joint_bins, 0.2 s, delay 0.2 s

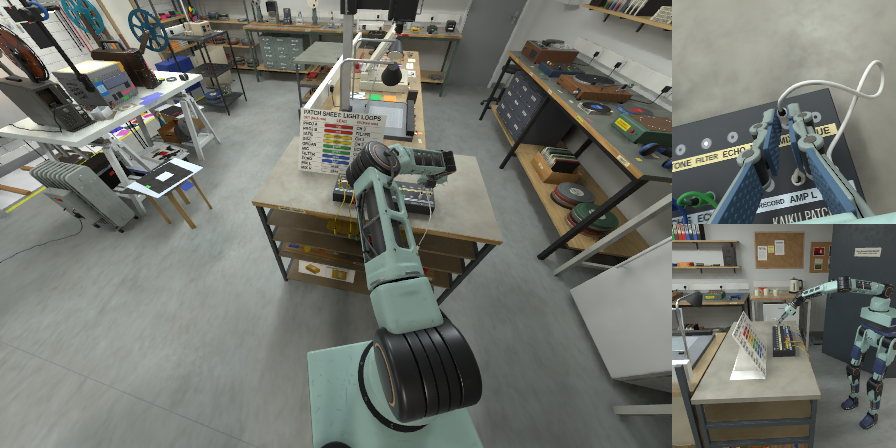R joints -2 78 -63 76 -69 -44 109, 709 -381 962, 60 -25 -76, -36 -93 2, 10. Torso joints 461. Base. Camera -4 123 1594, 64 -10 -76, -16 -99 0

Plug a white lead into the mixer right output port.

128 129 128 128 129 128 128 0 128 128 128 128
